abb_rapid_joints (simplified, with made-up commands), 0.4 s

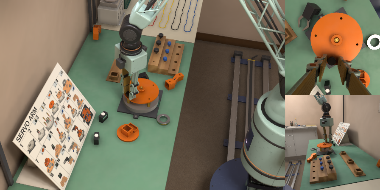R joints -2 33 118 -1 29 134, 694 18 100, 2 -1 -100, -75 66 -2, 36. Torso joints 55. Base. Camera 420 1253 1339, 12 -70 -71, -98 -21 4
MoveAbsJ [-1.9,32.6,117.9,-1.3,28.6,134.2], v10, fine, tool0;
g_MoveTo 35.5;
Set_torso [54.8];
Set_base [0.0,0.0,0.0];

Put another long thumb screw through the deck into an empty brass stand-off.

MoveAbsJ [-1.8,32.1,117.6,-1.1,29.4,134.2], v10, fine, tool0;
